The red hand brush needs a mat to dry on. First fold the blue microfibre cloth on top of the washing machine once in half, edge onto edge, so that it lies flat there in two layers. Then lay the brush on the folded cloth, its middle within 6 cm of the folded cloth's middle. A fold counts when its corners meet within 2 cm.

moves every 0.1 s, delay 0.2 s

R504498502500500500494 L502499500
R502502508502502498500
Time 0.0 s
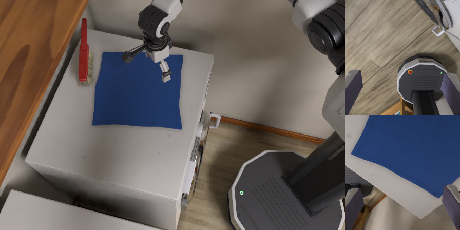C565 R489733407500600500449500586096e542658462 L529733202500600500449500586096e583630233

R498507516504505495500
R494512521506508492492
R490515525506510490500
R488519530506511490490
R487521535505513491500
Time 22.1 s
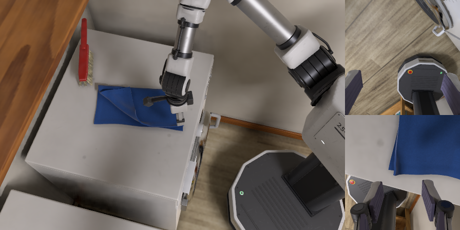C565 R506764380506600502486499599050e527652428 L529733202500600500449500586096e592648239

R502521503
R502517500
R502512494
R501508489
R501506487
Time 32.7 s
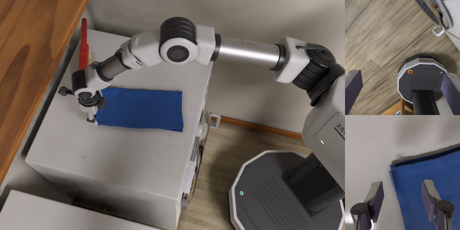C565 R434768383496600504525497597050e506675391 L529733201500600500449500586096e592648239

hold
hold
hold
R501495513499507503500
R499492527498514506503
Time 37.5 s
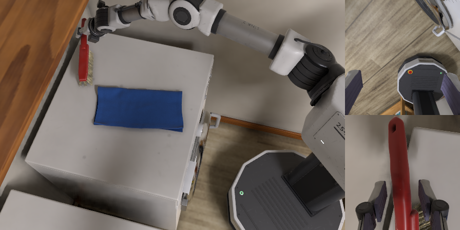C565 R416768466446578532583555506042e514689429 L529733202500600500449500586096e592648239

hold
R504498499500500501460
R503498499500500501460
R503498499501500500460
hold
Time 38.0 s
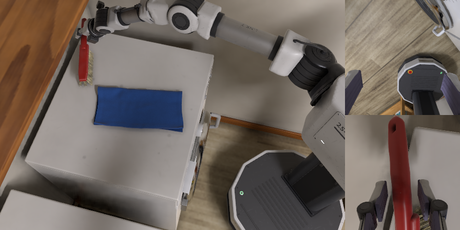C565 R415769467445578531583556507032e512692428 L529733202500600500449500586096e592648239

R503498499500500500500
hold
hold
hold
hold
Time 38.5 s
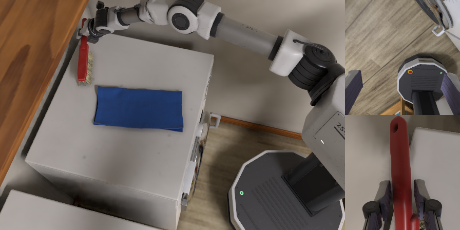C565 R415769467445578532583555507030e512692427 L529733202500600500449500586096e592648239

hold
hold
hold
R504498498
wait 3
R505484495500498497500
R508473491500496493500
R513472482501493489500
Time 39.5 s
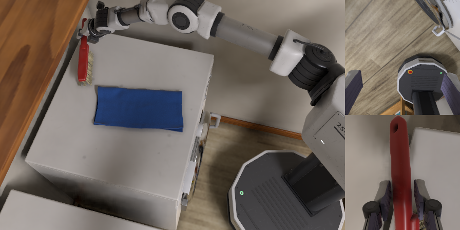C565 R415769467445577532583556507030e513692428 L529733202500600500449500586096e592648239

R518479475501489486500
R519486471502487485500
R519492470502487486500
R519494469503487486500
R519495470504487486500
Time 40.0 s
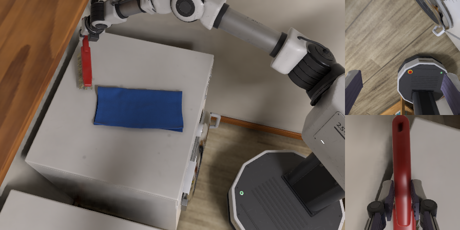C565 R419760460455585528589541519022e515681429 L529733202500600500449500586096e592648239

R519496470505486486500
R519498470505486486500
R519499470505487486500
R518500470506487487500
R519500471508487487500
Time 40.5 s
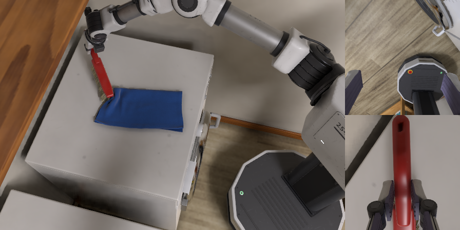C565 R427759445470592526589517543022e515674426 L529733202500600500449500586096e592648239

R519501471509487488500
R519502470509486488500
R518503470509486489500
R518503470510486489500
R518503471511487490500
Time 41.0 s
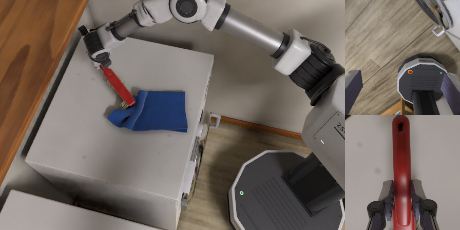C565 R436760429485593534576489564022e513669417 L529733202500600500449500586096e592648239

R518504471511487491500
R518505470511486491500
R518506470512486492500
R518508471512486493500
R518509471512487493500
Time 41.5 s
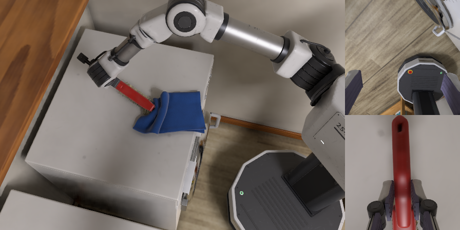C565 R445763414491587548554464576022e510666403 L529733202500600500449500586096e592648239

R518509472512487494500
R516511475513489494500
R513514480513491495500
R508517488511495496500
R504517495509498497500
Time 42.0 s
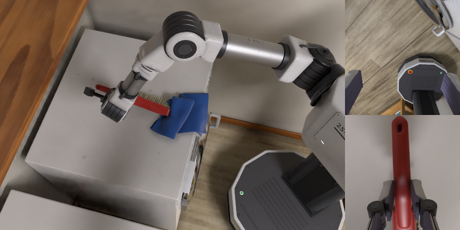C565 R452767401488577562533444576022e508667384 L529733202500600500449500586096e592648239

R502511499505499499500
R501504501502500501500
R501500501
hold
R501499501499500502500
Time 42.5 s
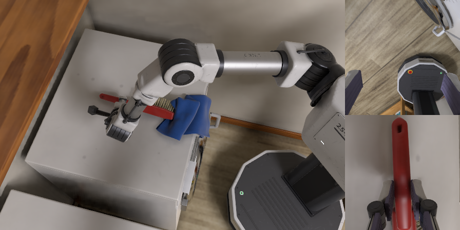C565 R455774397489567574522429567022e506675373 L529733201500600500449500586096e592648239

hold
hold
R493495503
R485490505
R481487506
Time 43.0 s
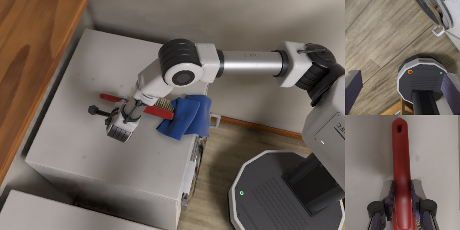C565 R455774397489566574523429567022e507675373 L529733201500600500449500586096e592648239

R481486507
R483484514502499500500
R485480522504498499500
R491479531506498497500
R497480538508498497500
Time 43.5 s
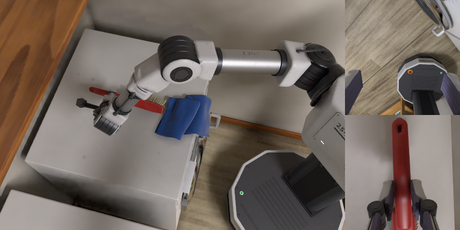C565 R445768402488566574523429567022e506676376 L529733201500600500449500586096e592648239

R504486543509498497500
R509491544509498497500
R514496544509498497500
R517499543509498497500
R518501543509498497500
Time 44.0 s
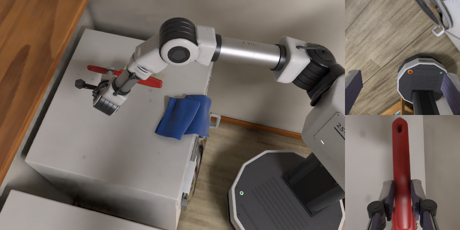C565 R445762422488556582517420558022e506675389 L529733202500600500449500586096e592648239

R517500541508498498500
R512499526505499498500
R507498510
hold
hold
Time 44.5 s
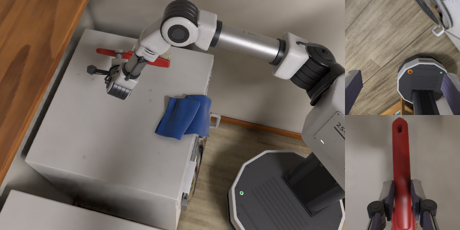C565 R451763440486547587512414549022e507675404 L529733202500600500449500586096e592648239

hold
hold
hold
R501499502
hold
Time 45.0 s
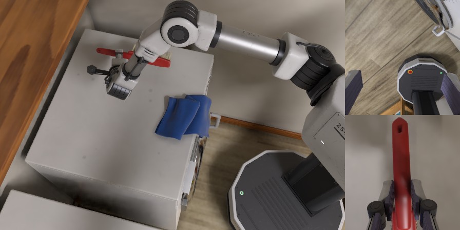C565 R451763439487547587512413548022e507676404 L529733202500600500449500586096e592648239

hold
hold
R503507501503500498500
R503517503506501498500
R502520503506501498500
R502517502505500498500
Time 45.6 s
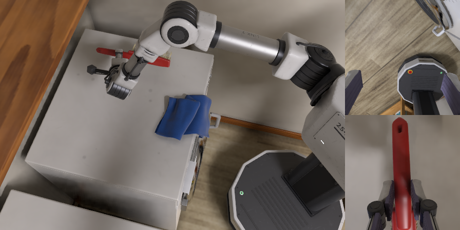C565 R451764440487546588512413548022e507677403 L529733202500600500449500586096e592648239

R503514502504499498500
R504512502503500499514
R502506501502500500508
R502501500
hold
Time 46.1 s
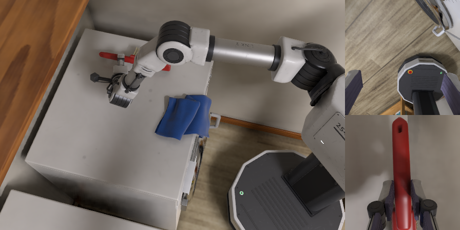C565 R451774442489538592510409540025e504688397 L529733202500600500449500586096e592648239

R502498500500500500510
hold
R502498501500500500517
hold
hold
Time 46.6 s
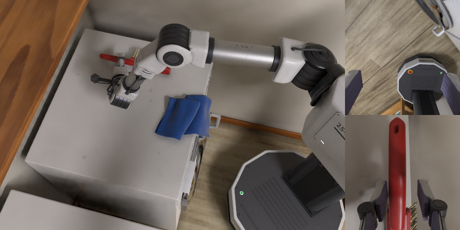C565 R451775442489538592510408539040e504689397 L529733202500600500449500586096e592648239

hold
R501498498500500500503
R502496494
R503494489
R505490480499500500500
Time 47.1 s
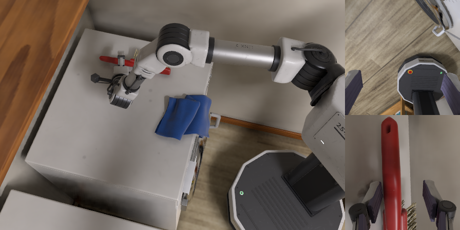C565 R451775442489538592510408539053e504689397 L529733202500600500449500586096e592648239

R506487474
R504490481
R503495492
hold
hold
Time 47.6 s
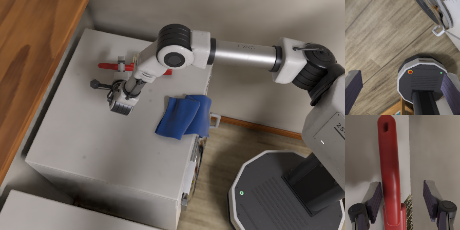C565 R452771434488539591510409540054e504685392 L529733202500600500449500586096e592648239

hold
hold
hold
R501497498
hold
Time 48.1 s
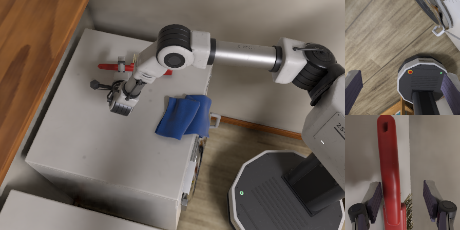C565 R453771433489539591510409540054e504685392 L529733202500600500449500586096e592648239

hold
R501498499
hold
hold
R502498500
R505496494497501500505
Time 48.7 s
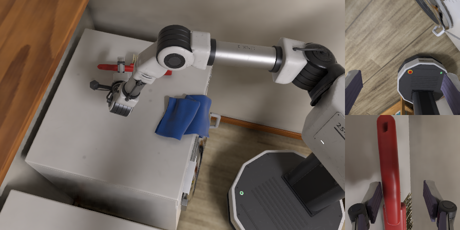C565 R452771433489539591510409540054e504685391 L529733202500600500449500586096e592648239

R512491481492502499500
R519488471487503498510
R523487470483504498500
R524489473482505498506
R524491476481505498500
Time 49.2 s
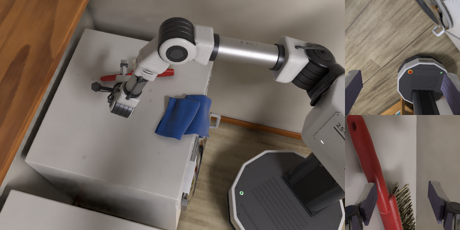C565 R456768426491548588509413548066e505677391 L529733202500600500449500586096e592648239

R524493476481505499506
R524494476480505499500
R525495475480505499506
R525496476480505499500
R525498476480505500504
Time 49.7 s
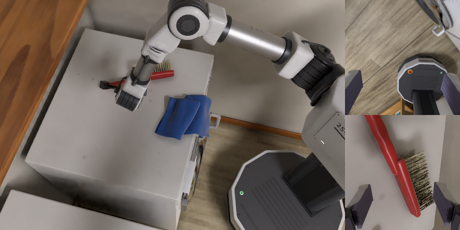C565 R469764412499575566512435575080e511662399 L529733202500600500449500586096e592648239

R525500477480505500500
R527502477480505501504
R527504478481505501500
R527506478481504501503
R527508478480504501500
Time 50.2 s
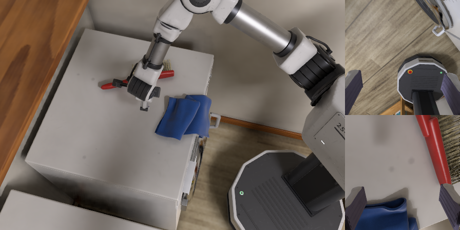C565 R479764401502591541518460590090e518654411 L529733202500600500449500586096e592648239

R528509479480504502503
R528510479480505502500
R523508482483504502500
R514504490
hold
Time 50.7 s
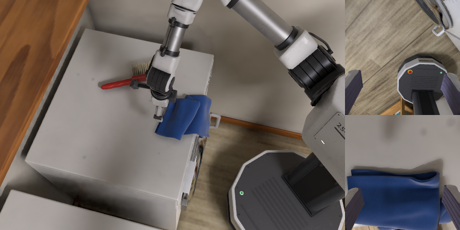C565 R494769390501600506527494596096e525657430 L529733202500600500449500586096e592648239

R502500499
hold
R502501500
R502514499499502500500
R501529498499505500500
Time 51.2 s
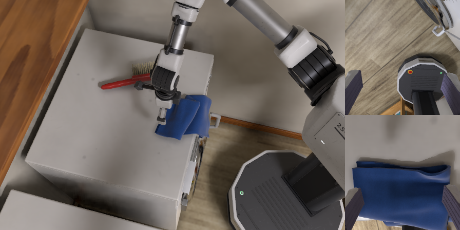C565 R495770388500600501528499596096e526661435 L529733201500600500449500586096e592648239

R500530497
R501521498500502500500
R502514499
R502511501
R502507501
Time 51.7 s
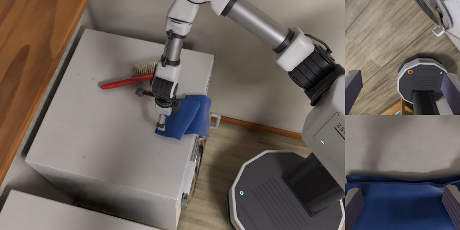C565 R495782387501600500532499595096e520663427 L529733201500600500449500586096e592648239

hold
hold
hold
hold
R497501500500499500500
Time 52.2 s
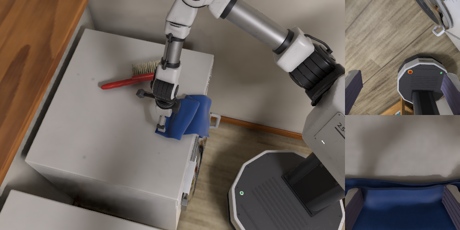C565 R495784387500600500532500595096e518665425 L529733202500600500449500586096e592648239

R493502500500497500500
R488502500501496500500
R485501501501495500500
R483501501500495500500
R483501501500495501500
R483501500500494501500
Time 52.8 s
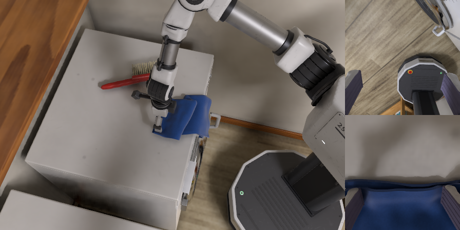C565 R492784387501600501529499596096e517664421 L529733202500600500449500586096e592648239

R484501500500494501500
R490501500
hold
hold
hold
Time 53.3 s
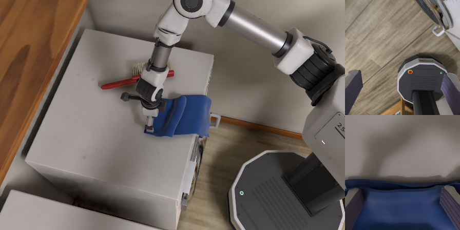C565 R483784387500600501519499598096e515664417 L529733202500600500449500586096e592648239

hold
hold
hold
hold
hold
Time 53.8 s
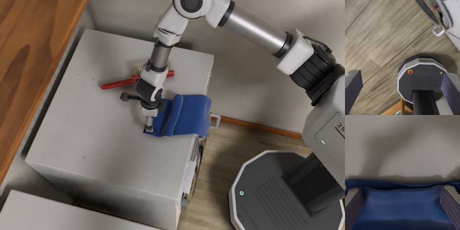C565 R482784387500600501519499598096e515664417 L529733202500600500449500586096e592648239

R491501500499497500500
R481501499499494500500
R475501498500492500500
R475501498500492500500
R475501498500492500500
R475501499500493500500
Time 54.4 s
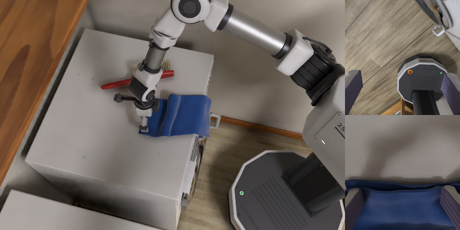C565 R476784387500600500513500599096e513665412 L529733202500600500449500586096e592648239

R475501499500493501500
R475501498500494501500
R476501498500496500500
R475501497500497500500
R475501497499498501500
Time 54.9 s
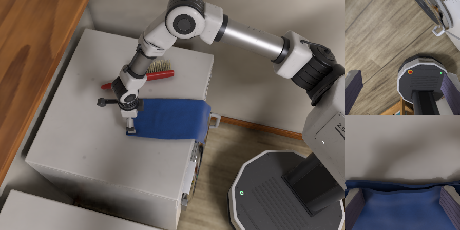C565 R463784386500600501501499600096e509668403 L529733202500600500449500586096e592648239

R475501497499498501500
R475501498
R475501498
R475501497500499501500
R475501497
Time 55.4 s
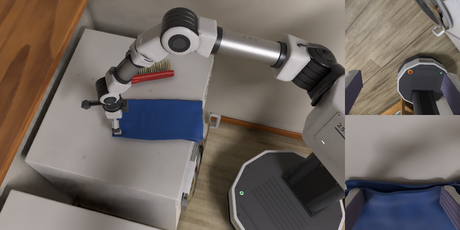C565 R450784385501600500497500600096e506675396 L529733202500600500449500586096e592648239

R475501497
R475501497500499500500
R477501497
R480501497500499501500
R488501498
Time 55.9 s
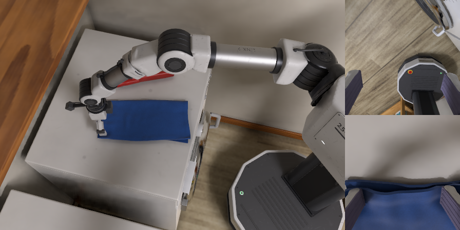C565 R438784384501600501496500600096e503687388 L529733201500600500449500586096e592648239

hold
hold
hold
R503494499
R503486498500500500490
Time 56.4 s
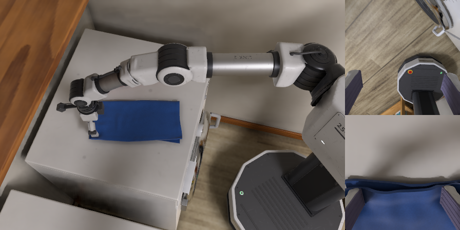C565 R431784383500600501495499600096e503696386 L529733202500600500449500586096e592648239

R505477494500500500490
R508470489500500500490
R511466485500500500494
R512468484
R508479489
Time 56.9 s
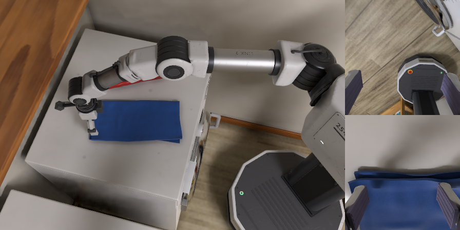C565 R432779381500600501495499600085e503687386 L529733202500600500449500586096e592648239

R504491495
hold
hold
hold
hold
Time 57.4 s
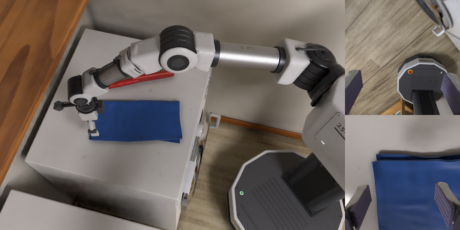C565 R434769376500600501495499600080e505678385 L529733202500600500449500586096e592648239

hold
R503499501
hold
hold
hold
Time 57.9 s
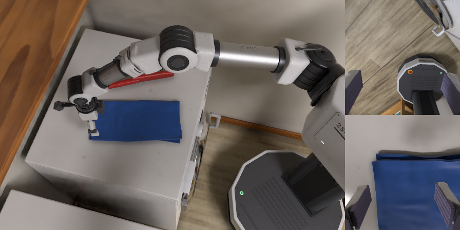C565 R435769376500600501495499600080e505678386 L529733202500600500449500586096e592648239

R515499498500500500492
R528499496500501500482
R537498495
R541498494500501500486
R545499494500502500500
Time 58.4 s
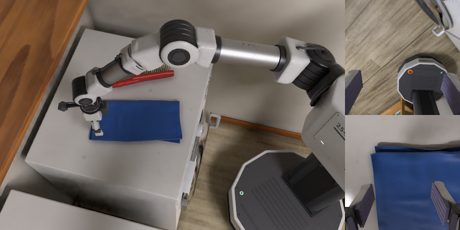C565 R440769376500600501496499600065e506672388 L529733202500600500449500586096e592648239

R548499493500502500485
R552499493500502499500
R555499493500502499483
R557500493500502499500
R558500492500503499483
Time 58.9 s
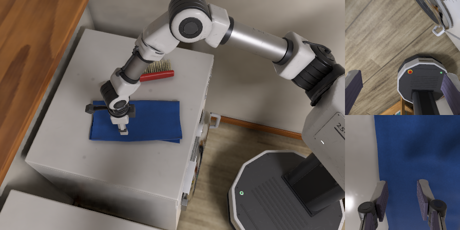C565 R462769373499600500498500600038e513657395 L529733202500600500449500586096e592648239

R560500492500503499500
R559500493500502499487
R555504494500502499500
R549508495
R539513497500501499500
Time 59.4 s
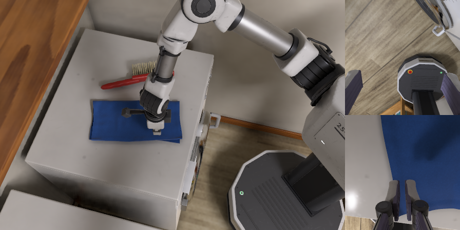C565 R490770369499600500502500600000e519648401 L529733202500600500449500586096e592648239

R529515499
R517515499
R508512499
R502510498
R500509497
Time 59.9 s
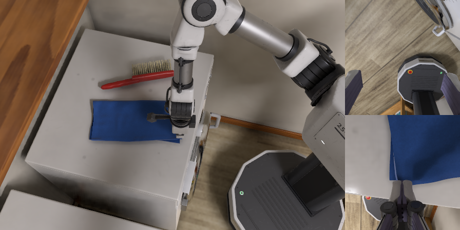C565 R507776367500600500504500600000e518649397 L529733202500600500449500586096e592648239

R499508496
R499507496
R500504498
hold
hold
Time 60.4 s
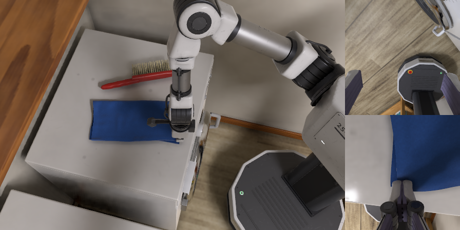C565 R507780366500600501504499600000e515652391 L529733202500600500449500586096e592648239

R501500500
R501489500
R501476501500500500528
R498462504
R496457507
